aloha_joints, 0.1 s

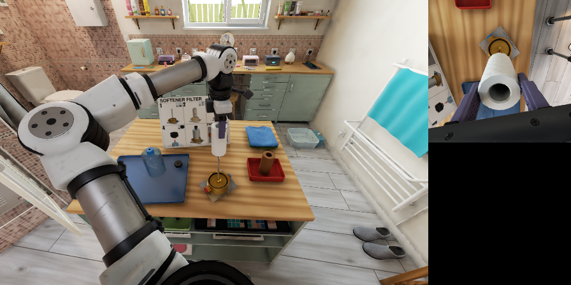R joints -46 115 77 99 63 97 -152, 706 -73 336, 0 0 -100, -100 -8 0, 57. Torso joints 617. Base. Head -6 40. Camera 255 -8 658, 76 -8 -64, -10 -100 0
[-0.807, 2.010, 1.350, 1.728, 1.097, 1.699, -2.652, 0.52, 0.617, 0.000, 0.000, 0.000, -0.100, 0.698]

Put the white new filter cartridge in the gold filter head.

[-0.805, 1.984, 1.340, 1.736, 1.120, 1.709, -2.663, 0.43, 0.616, 0.000, 0.000, 0.000, -0.102, 0.699]
